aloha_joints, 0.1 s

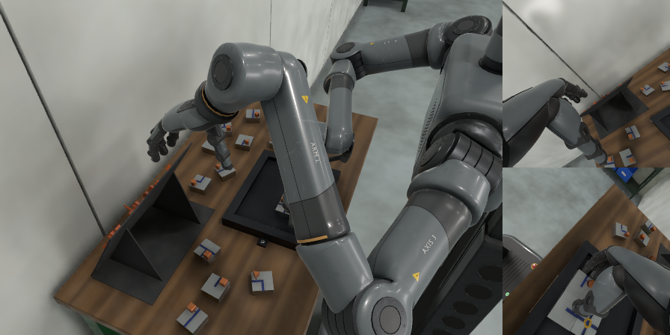R joints 65 19 -78 112 63 -79 12, 342 133 57, 1 -41 -91, -3 91 -41, 53, tips 17 12 124, 27 82 125, 6 81 124, -13 40 66. L joints 21 75 16 126 75 -99 37, 493 354 375, 0 0 -100, -100 0 0, 96, tips 17 13 122, 29 -106 123, 6 -107 125, -18 -107 121. Torso joints 689. Base. Camera 194 770 836, 30 -65 -70, -91 -41 -1
[0.372, 1.308, 0.284, 2.206, 1.317, -1.734, 0.638, 1.00, 0.017, 0.013, 0.122, 0.029, -0.106, 0.123, 0.006, -0.107, 0.125, -0.018, -0.107, 0.121, 1.136, 0.336, -1.368, 1.963, 1.097, -1.381, 0.215, 0.55, 0.017, 0.012, 0.124, 0.027, 0.082, 0.125, 0.006, 0.081, 0.124, -0.013, 0.040, 0.066, 0.689, 0.000, 0.000, 0.000]

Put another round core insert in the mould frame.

[0.373, 1.309, 0.284, 2.206, 1.317, -1.734, 0.638, 1.00, 0.017, 0.013, 0.122, 0.029, -0.106, 0.123, 0.006, -0.107, 0.125, -0.018, -0.107, 0.121, 1.139, 0.336, -1.364, 1.966, 1.102, -1.386, 0.216, 0.54, 0.017, 0.011, 0.124, 0.027, 0.080, 0.125, 0.006, 0.082, 0.125, -0.013, 0.041, 0.066, 0.689, 0.000, 0.000, 0.000]
